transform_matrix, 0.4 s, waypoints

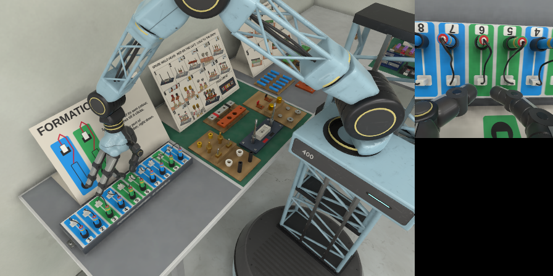R 515 -507 74, 6 16 -98, 99 9 7, 17, tips 0 -22 176, 30 124 157, 0 19 178, -30 125 157. Base. Camera 779 184 915, -48 -52 -70, -74 67 1
matrix: -0.105 0.993 0.056 0.515 0.982 0.094 0.164 -0.507 0.158 0.072 -0.985 0.074; gripper: 0.017; thumb: 0.000 -0.022 0.176; index: 0.030 0.124 0.157; middle: 0.000 0.019 0.178; ring: -0.030 0.125 0.157
base: 0.000 0.000 0.000

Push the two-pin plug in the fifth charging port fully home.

matrix: -0.105 0.993 0.056 0.535 0.982 0.095 0.165 -0.510 0.159 0.072 -0.985 0.076; index: 0.030 0.125 0.157
